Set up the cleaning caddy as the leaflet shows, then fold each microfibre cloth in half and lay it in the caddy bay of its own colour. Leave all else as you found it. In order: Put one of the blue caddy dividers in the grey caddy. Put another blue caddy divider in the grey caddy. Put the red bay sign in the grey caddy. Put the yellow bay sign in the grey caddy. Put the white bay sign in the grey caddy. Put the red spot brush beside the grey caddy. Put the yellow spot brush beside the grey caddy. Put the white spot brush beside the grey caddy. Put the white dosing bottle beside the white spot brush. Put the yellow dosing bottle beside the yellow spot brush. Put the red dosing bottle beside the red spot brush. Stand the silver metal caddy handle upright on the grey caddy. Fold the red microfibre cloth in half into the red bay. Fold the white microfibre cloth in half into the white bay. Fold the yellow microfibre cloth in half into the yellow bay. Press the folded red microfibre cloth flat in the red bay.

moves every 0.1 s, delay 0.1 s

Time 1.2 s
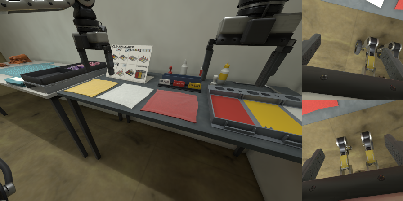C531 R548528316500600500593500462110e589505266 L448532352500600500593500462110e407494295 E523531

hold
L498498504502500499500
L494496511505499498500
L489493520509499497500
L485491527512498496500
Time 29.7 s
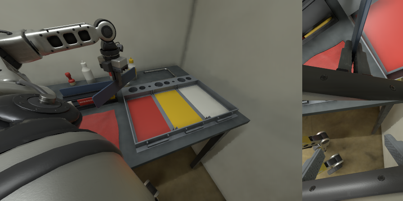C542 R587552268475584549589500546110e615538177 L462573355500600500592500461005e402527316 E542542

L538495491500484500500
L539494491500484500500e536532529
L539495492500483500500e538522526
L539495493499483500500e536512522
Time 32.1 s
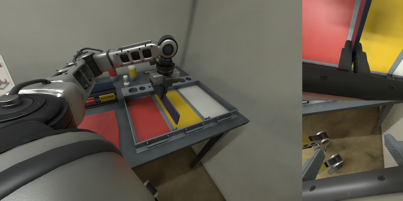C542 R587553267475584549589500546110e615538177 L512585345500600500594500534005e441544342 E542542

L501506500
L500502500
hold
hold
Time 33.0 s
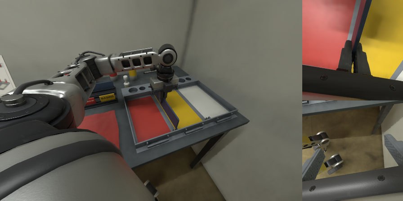C542 R587553267475584549589500546110e615538177 L512590345499600500594501535005e441546341 E542542

L501505500
L501505501
L500505501
L500505501
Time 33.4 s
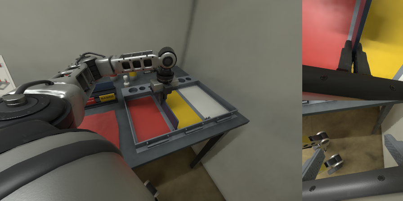C542 R587553267475584549589500546110e615538177 L512592345499600500594501535005e441547341 E542542

L500504501
L500504501
L499506501
L500500501500500500500
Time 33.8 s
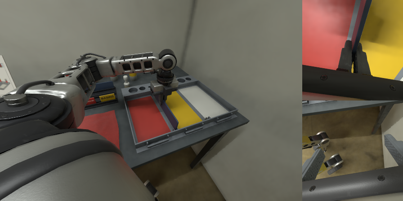C542 R587553268475584549589500546110e615538177 L512594345499600501594501535005e441547342 E542542

hold
hold
L499500500499500500500
hold
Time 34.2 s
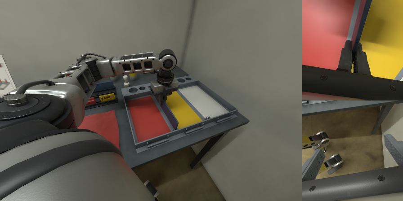C542 R587553268475584549589500546110e615538177 L512594345499600501594501535005e441547341 E542542

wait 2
L499500500499499499500
L500501499
L500501498
L500501497
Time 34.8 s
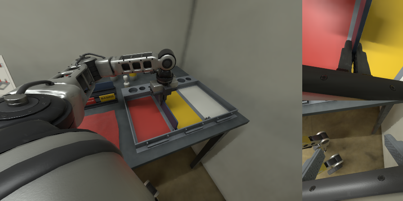C542 R587553268475584549589500546110e615538177 L512594345500600501594500535005e441547341 E542542

L500501498
L500503499
L500505499
L499505499
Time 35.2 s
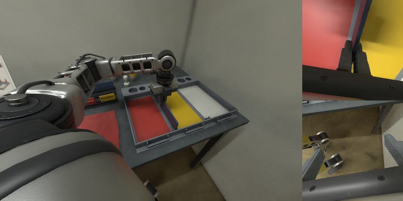C542 R587553268475584549589500546110e615538177 L512595344500600501594500535005e441548341 E542542

L499505499
L499505500
L499505500
L499504500
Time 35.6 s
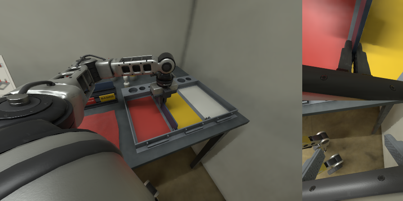C542 R587553267475584549589500546110e615538177 L512597344500600501594500535005e440548341 E542542

L500504500
L500504499
L500504499
L500504499
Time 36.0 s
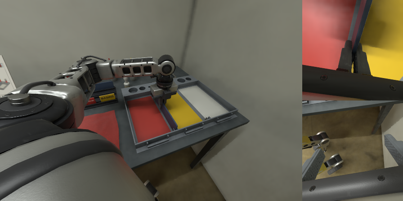C542 R587553267475584549589500546110e615538177 L512599344500600501594500535005e440549341 E542542

L500505499
L500506500
L500506500501500501500
L500500500500500500500
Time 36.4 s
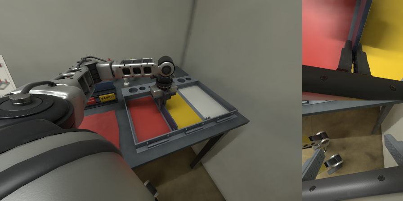C542 R587553268475584549589500546110e615538177 L512600344500600499594500535005e440550341 E542542

hold
hold
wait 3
L500501499501500501500
hold
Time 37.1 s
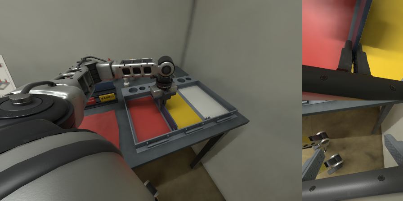C542 R587553267475584549589500546110e615538177 L512600344500600499594500535005e440549341 E542542

L499503499
L499504499
L500505499
L500506499
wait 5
L500507499
L499509499
L499510499
hold
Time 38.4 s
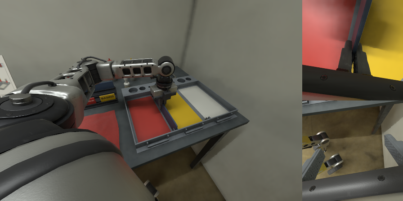C542 R587553268475584549589500546110e615538177 L512600345500600499594500535005e440550341 E542542

L500511500
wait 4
L499509499
L499506499
L499504499
L499501500
L499499500
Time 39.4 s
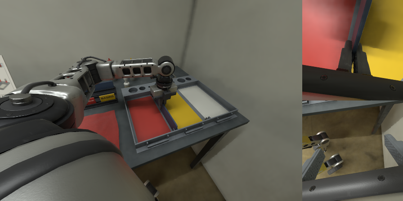C542 R587553267475584549589500546110e615538177 L512600344500600499594500535005e440550341 E542542

L499497500
hold
L499498500
hold
